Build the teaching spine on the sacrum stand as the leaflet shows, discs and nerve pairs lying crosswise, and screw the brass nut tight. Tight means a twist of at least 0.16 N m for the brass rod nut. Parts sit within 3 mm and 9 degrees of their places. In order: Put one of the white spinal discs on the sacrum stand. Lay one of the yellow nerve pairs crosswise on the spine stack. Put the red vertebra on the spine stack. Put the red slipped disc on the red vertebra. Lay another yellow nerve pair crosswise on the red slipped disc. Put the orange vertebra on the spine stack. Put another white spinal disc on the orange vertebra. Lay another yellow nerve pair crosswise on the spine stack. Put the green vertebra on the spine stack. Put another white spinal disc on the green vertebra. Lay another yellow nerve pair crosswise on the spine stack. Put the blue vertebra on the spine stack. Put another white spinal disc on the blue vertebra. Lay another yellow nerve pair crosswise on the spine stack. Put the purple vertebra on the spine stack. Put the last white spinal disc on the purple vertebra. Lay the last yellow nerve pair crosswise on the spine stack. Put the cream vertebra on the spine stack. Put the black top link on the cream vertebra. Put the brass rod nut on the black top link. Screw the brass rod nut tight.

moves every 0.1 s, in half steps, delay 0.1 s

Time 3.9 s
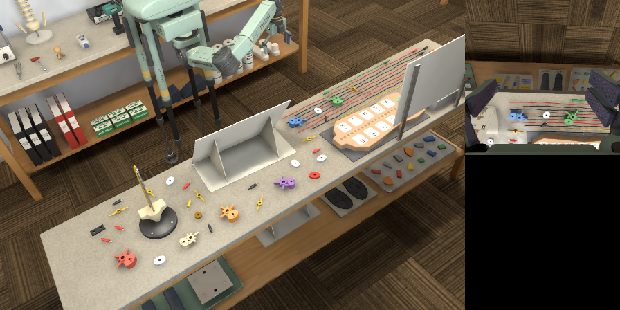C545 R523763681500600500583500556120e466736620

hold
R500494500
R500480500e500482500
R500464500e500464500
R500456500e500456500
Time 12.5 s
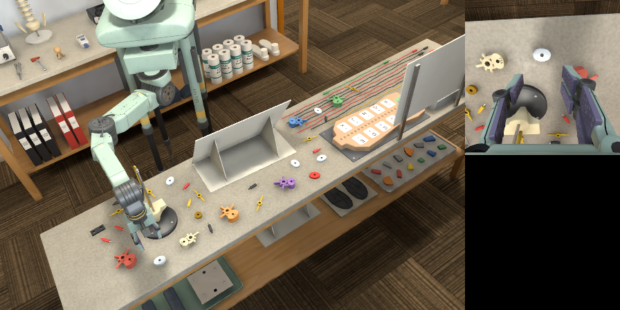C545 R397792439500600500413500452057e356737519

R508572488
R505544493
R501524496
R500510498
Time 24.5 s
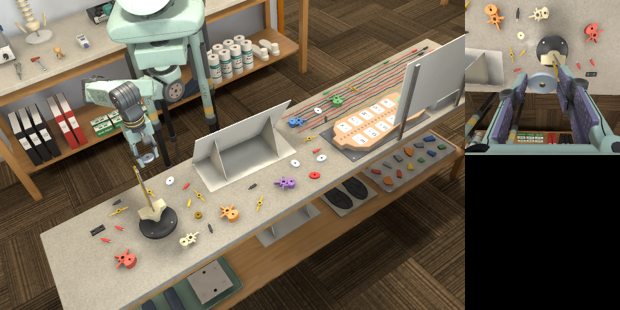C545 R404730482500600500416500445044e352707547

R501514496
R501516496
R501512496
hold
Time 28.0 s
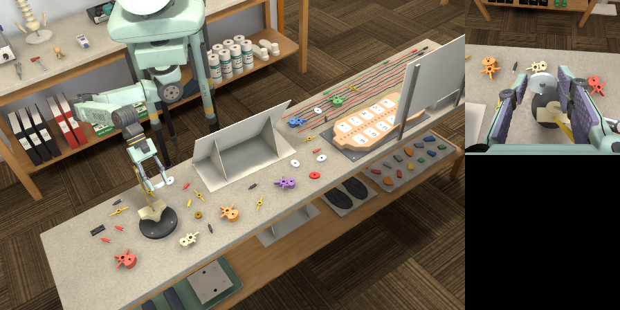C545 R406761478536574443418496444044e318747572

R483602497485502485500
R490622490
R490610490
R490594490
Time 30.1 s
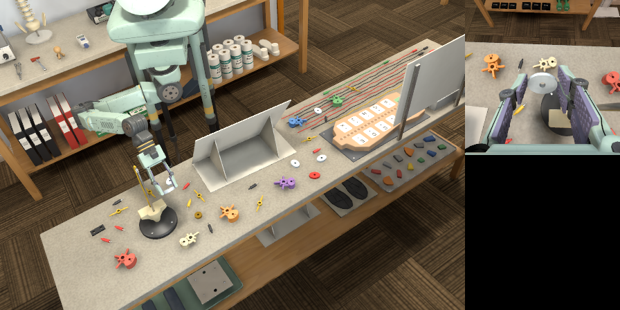C545 R411767483534578447417499445044e322743566

R498396500528500519500
R494398501528500519500
R484404501531502520500
R469414500535502523500e568420462
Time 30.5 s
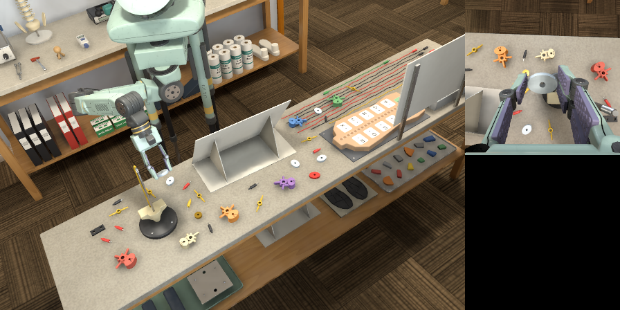C545 R410744484523591466417500445044e333721557

R449438498535500523500
R432462495533500524500
R423486493529502521500
R432504495524502518500
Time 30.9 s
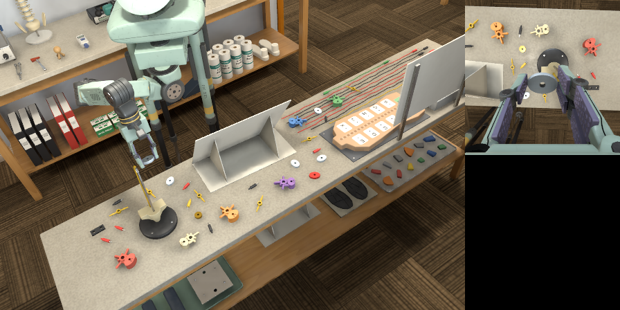C545 R398732484507599490416501445044e343711552

R452512495515502511500
R473510497506500507500
R487506498503500504500
hold
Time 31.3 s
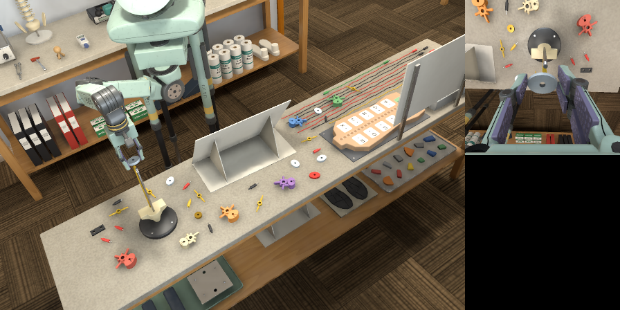C545 R390733483501600500416500445044e344711551

hold
hold
R507504486498498502500
R515508473
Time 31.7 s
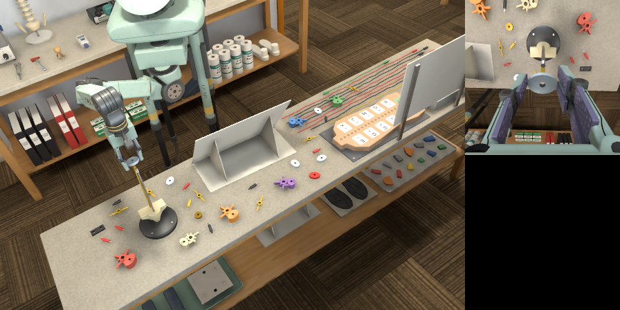C545 R389734483500600500416500446044e345711550

R517508474500498500500
R511506484500498500500
R505504493
R502506498
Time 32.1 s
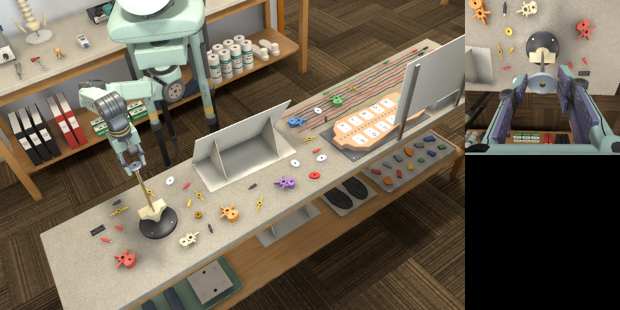C545 R392735478499600500417500444044e348711547

R500508500
R500508500
R500506500
hold
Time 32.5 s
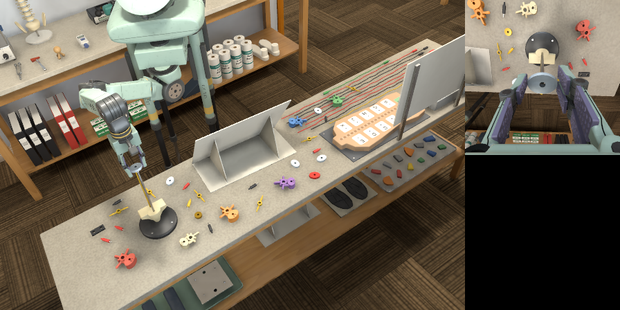C545 R392737478499600500417499444044e347712547

hold
hold
R500506500
R498516500498500498500
R498524500491500494500
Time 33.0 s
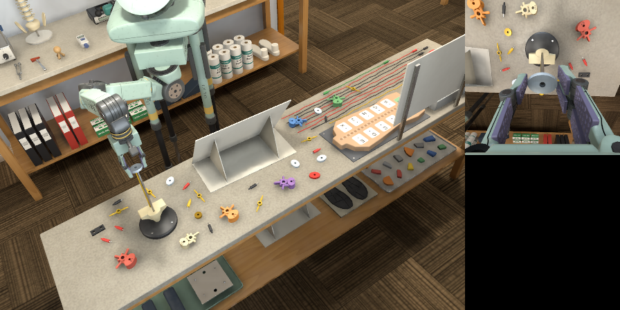C545 R392738478500600500417499444044e346713548

R498526502481500487500
R496530503474500483500
R495534503471502479500
R497538505471500477500
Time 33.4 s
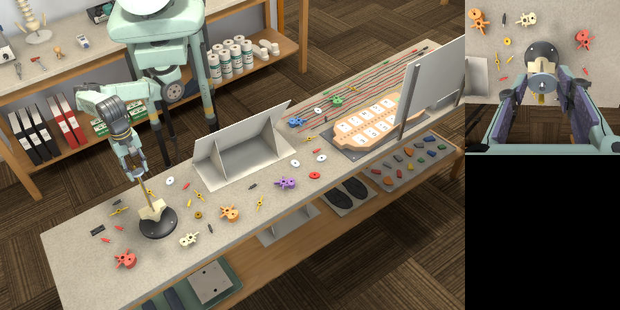C545 R392744479509598484417498444044e334721556

R497540505469500478500
R497538505469500478500
R497538505469500480500
R495540503469500480500
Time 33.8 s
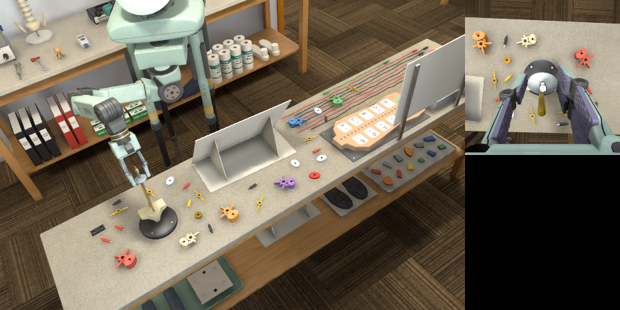C545 R391753480524589462417499445044e322736568

R495542503469500480500
R495546505469500478500
R497554505469500480500
R496572503476500484500
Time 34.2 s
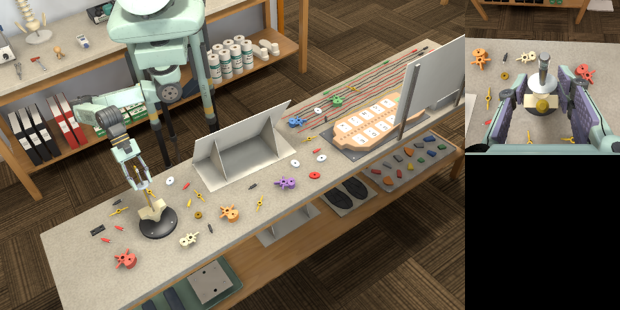C545 R391762481537573442416499445045e315757581

R498590500486500491500
R498600500493500495500
R498598500
R500582500
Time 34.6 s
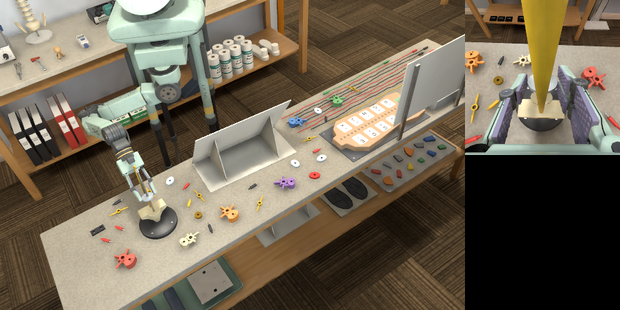C545 R390781481541564435416498445044e316776590

R500562500
R500540500
R498522500
hold
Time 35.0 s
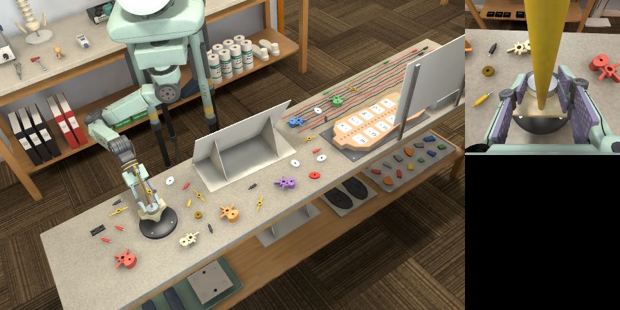C545 R390793481541564435416498445044e317781592

hold
R500500500
hold
hold
R498500500500494500500
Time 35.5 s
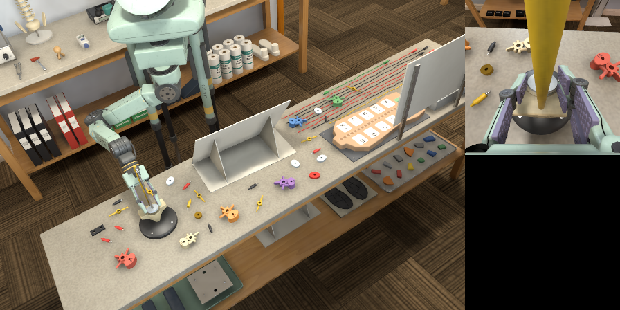C545 R390794481541564435416498445044e317781592

R498500500500490500512
hold
R500500500500498500500
hold
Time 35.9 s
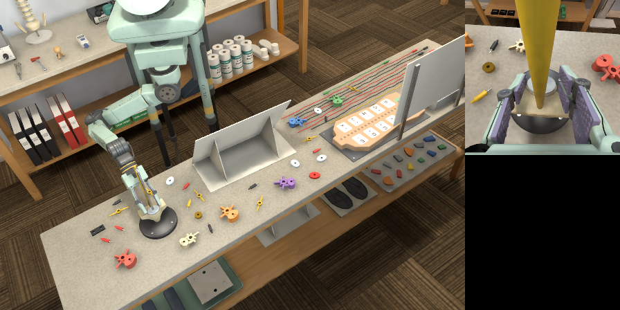C545 R390794481544564437419498441055e317781592

R498498502
R492490510
R482476524
R470456543
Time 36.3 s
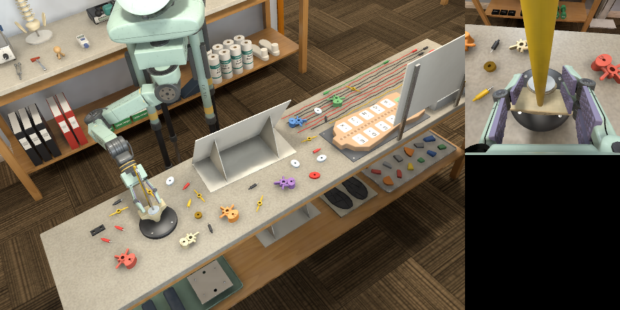C545 R388792483544564437419498441056e316780595

R460438555
R460424555500498502500
R468416545503496504505
R479404527506496509500
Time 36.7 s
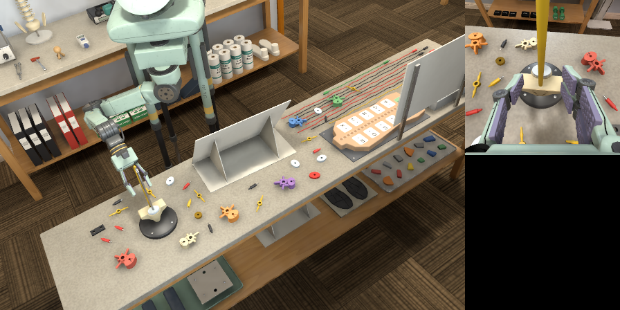C545 R380776495544565438419497441057e313772605

R492396510507494513503
R502394500507492513500
R504390499507492513500
R508390500507492513503
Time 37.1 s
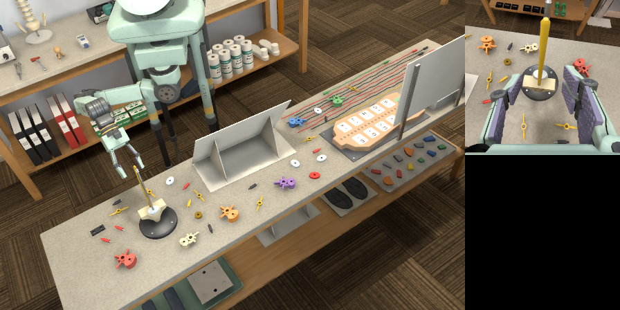C545 R380753496540572443423493437060e311752597

R516394499507492513505
R536408499507490515500
R561420498507490515504
R586442499509490514500
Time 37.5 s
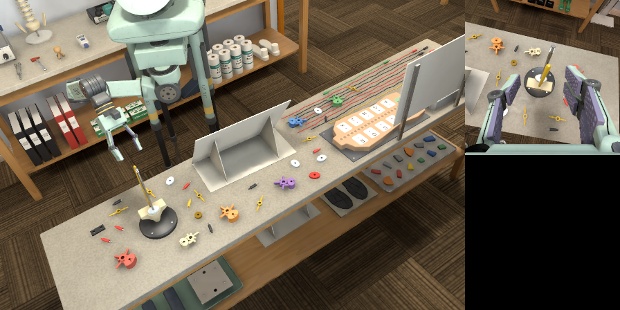C545 R387732496535579450429489431068e316730586

R596468499509492514500
R604486497507492513500
R606496497506492511504e554456426
R608500499506490511500e561478408
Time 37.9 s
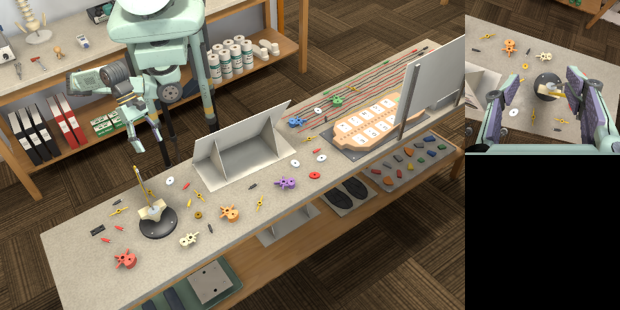C545 R409728495530586458434486426071e327716571

R608500499506490511503e569496396
R608502499506492511500e579500396
R608502499508492511500e587494407
R606506499508492511500e590480429
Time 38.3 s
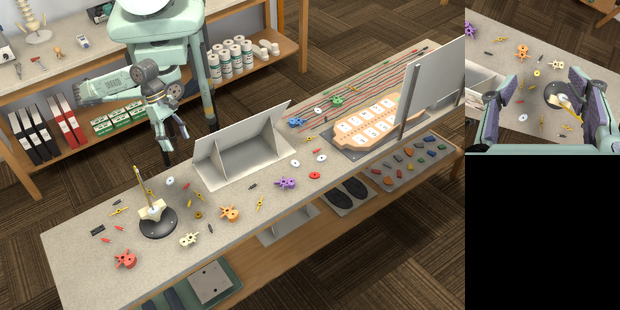C545 R433728495525590465441485421074e344714549

R608512499508490511504e593484436
R602526498508490511500e589492445
R598544499508490511503e586498452
R586562499508490511500
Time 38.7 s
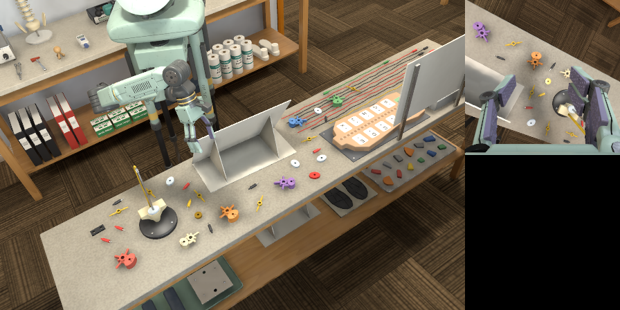C545 R455733494519594473448486416080e364711536

R573574499508490511500
R561586500508490509500
R549594500508490509504
R545600499508490509500
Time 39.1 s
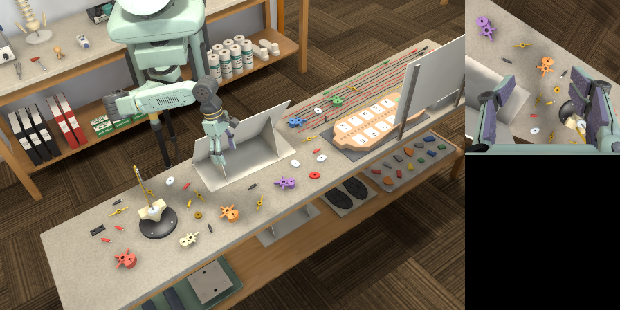C545 R469751494513597481455488411083e377716529

R543600500508490509503
R543600500509490506500
R543598500509490506500
R543600500510490508500
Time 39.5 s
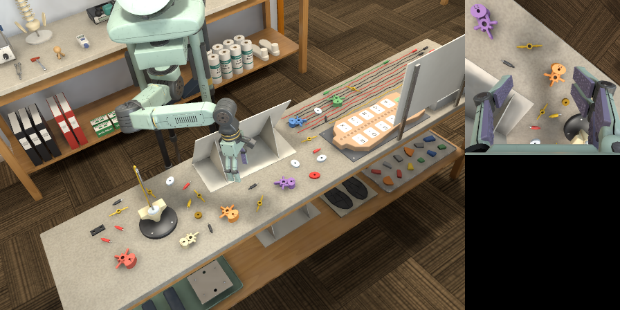C545 R478773494508599489463492408086e387725523

R543600501508492509504
R543598501507492507500
R541592500509490506500
R537586501509492504500
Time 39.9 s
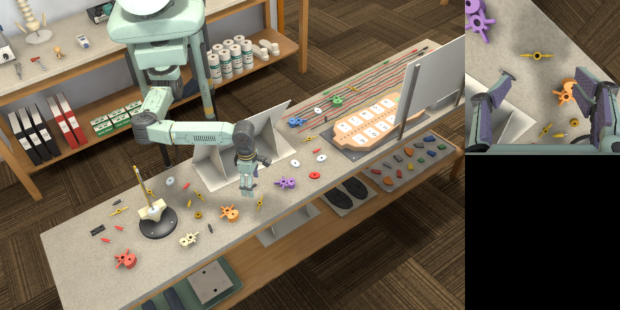C545 R488794494502600496470497405090e399736519

R531570500505494505500
R518540498503496504500
R508520500
R502506500500498498504
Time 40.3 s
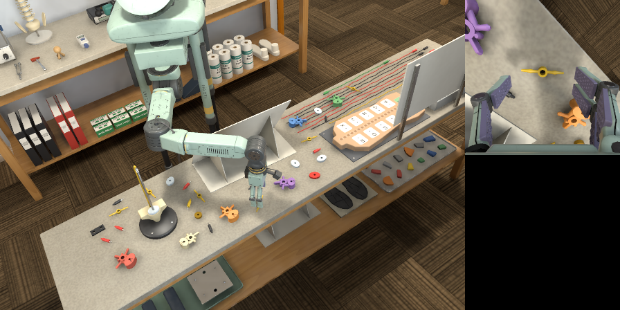C545 R492805494499600500473500404090e406741519

R500502500
R500500500500500500500
hold
hold
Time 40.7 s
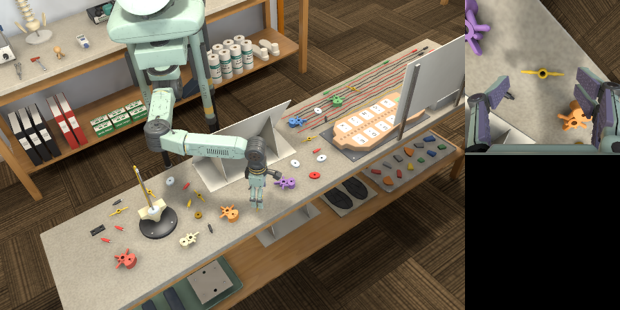C545 R492805494500600500473500404094e406741519

hold
R500516500
R500534500500498500503
R500546500
R500546500
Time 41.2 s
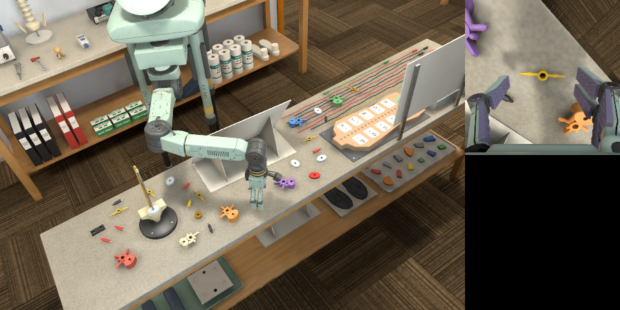C545 R492810494500600500474500403095e406744518

R500536500500500500495
R500522500
R500510500
hold
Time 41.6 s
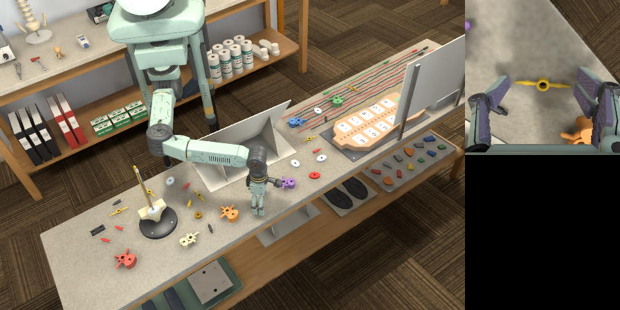C545 R492817494500600500474500403092e406747518

hold
R500500498500500500488
hold
R500500500
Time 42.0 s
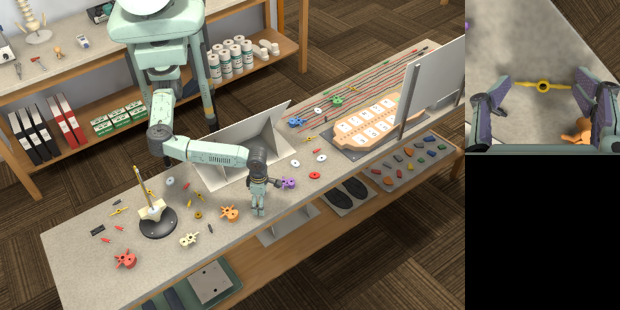C545 R492817494500600500474500403086e406747518

hold
hold
R500500500500500500497
R500500500500500500497
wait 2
R500482500
R500458500
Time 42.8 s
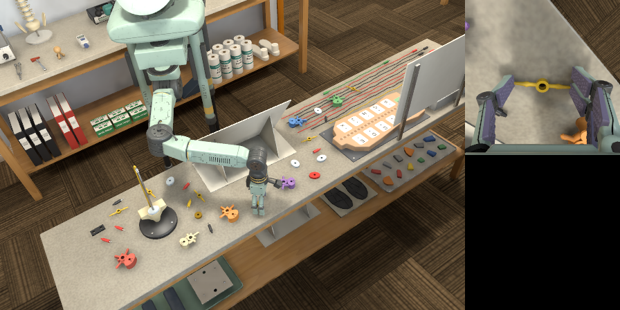C545 R492817494500600500474500403082e406747518

R498426500e495468503
R494402501e493462504
R480394502500504500500e481450506
R462398504500506500500e465446507
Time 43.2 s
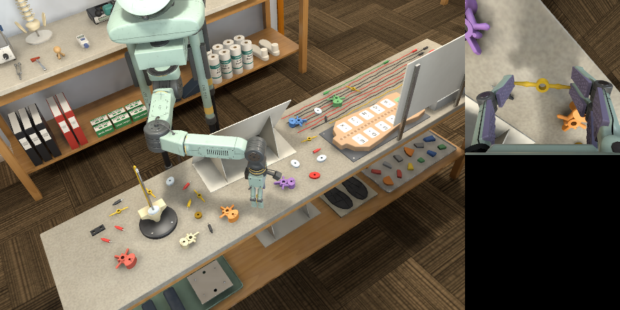C545 R491799494500600500474500404082e403738519

R436418505500508500500
R414430507500512500500
R402452510502514500500
R396464511502514502500
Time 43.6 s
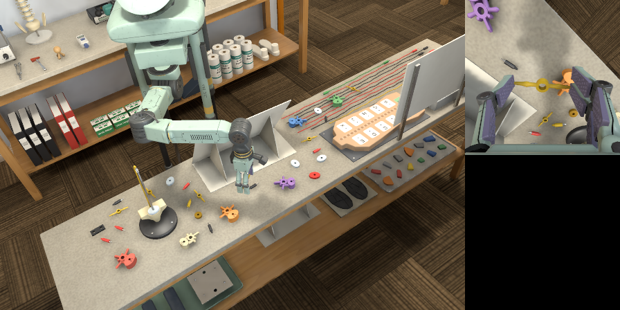C545 R476782496501600499466499406082e387729522

R392468510502514502500
R390468510502514502500
R390468510502514502500
R392468510502514502500
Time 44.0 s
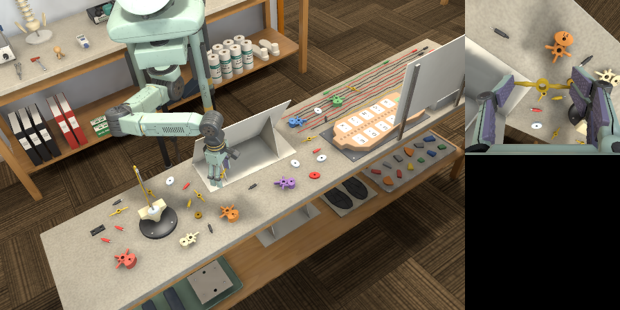C545 R453775498500600499457499410082e366725529

R390468510502516502500
R392470512500516500500
R390470510500516500500
R390468510502514502500e424502560
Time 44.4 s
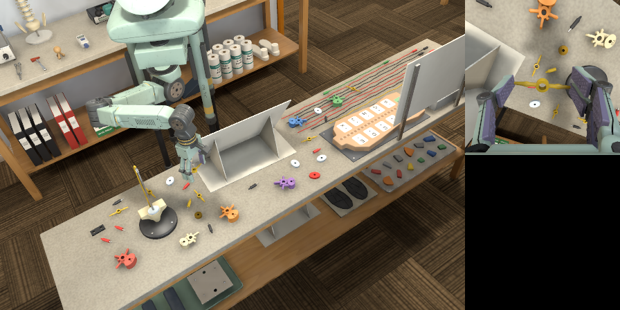C545 R430768501501600499447499415082e347723541

R388468510502514502500
R390468510502514502500
R390468510500516502500
R394468509500516502500e451482573
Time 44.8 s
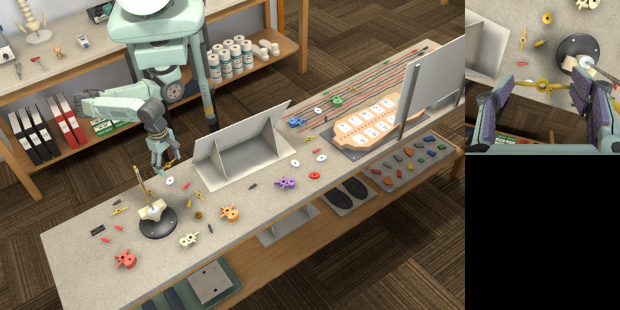C545 R406760503500600499438500422082e333723556

R394464503502516500500e462466577
R403454493502518500500
R428442468500520502500
R464434442500522502500
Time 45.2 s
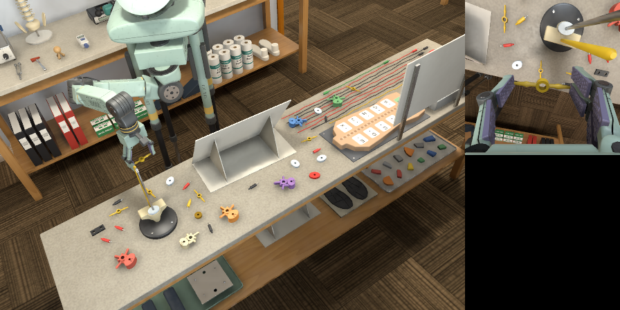C545 R384751503501600500428500431082e328717568

R499440435500518502500
R521456443500512502500
R523474463498508502500
R516488478
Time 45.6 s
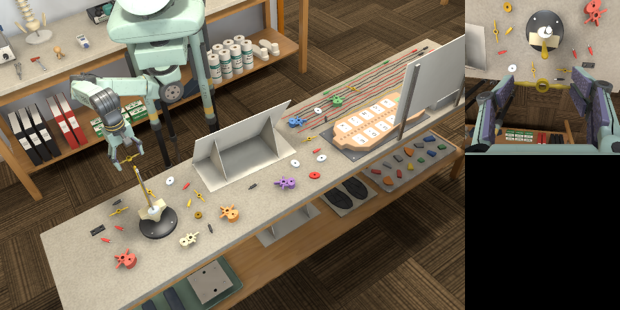C545 R384740491500600500420500439082e337711560

hold
hold
R500500500
hold
